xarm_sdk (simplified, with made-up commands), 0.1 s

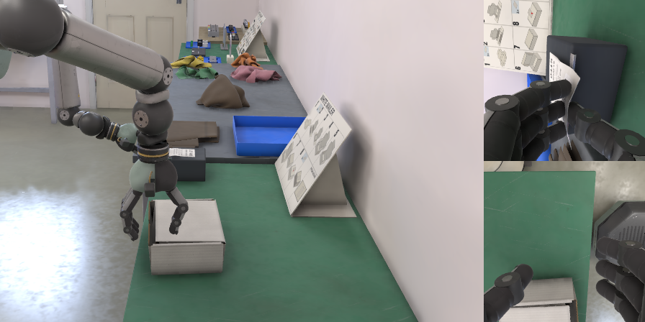R 488 -279 197, 0 0 -100, -100 -6 0, 59, tips 0 -39 145, 23 38 146, 0 38 146, -23 38 147. L 459 500 90, 94 -1 -34, -34 0 -94, 0, tips 0 8 143, 23 -3 144, 0 -5 147, -23 -2 145. Base. Camera 567 -1405 758, 8 93 -35, 100 -7 4
right.set_servo_cartesian([488.0, -278.9, 196.7, -180.0, -0.2, -86.5])
right.set_gripper_position(398)
right.move_thumb(0.0, -39.3, 145.0)
right.move_index(23.0, 38.1, 146.3)
right.move_middle(0.0, 37.6, 146.4)
right.move_ring(-23.0, 38.0, 146.5)
left.set_servo_cartesian([458.7, 499.9, 89.8, -109.9, -0.1, -90.5])
left.set_gripper_position(0)
left.move_thumb(0.0, 7.6, 143.2)
left.move_index(23.0, -2.7, 144.2)
left.move_middle(0.0, -5.0, 146.6)
left.move_ring(-23.0, -2.2, 145.3)
base.move(0.0, 0.0, 0.0)

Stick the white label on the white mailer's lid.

right.set_servo_cartesian([487.3, -278.9, 197.4, -180.0, -0.2, -86.5])
right.set_gripper_position(401)
right.move_thumb(0.0, -39.7, 145.0)
right.move_index(23.0, 38.5, 146.3)
right.move_middle(0.0, 37.8, 146.5)
right.move_ring(-23.0, 38.3, 146.5)
left.set_servo_cartesian([441.8, 500.6, 98.5, -110.1, -0.1, -90.6])
left.move_thumb(0.0, -13.2, 130.6)
left.move_index(23.0, 4.7, 140.1)
left.move_middle(0.0, 11.2, 138.5)
left.move_ring(-23.0, 9.4, 139.3)
base.move(-0.1, 0.0, 0.0)
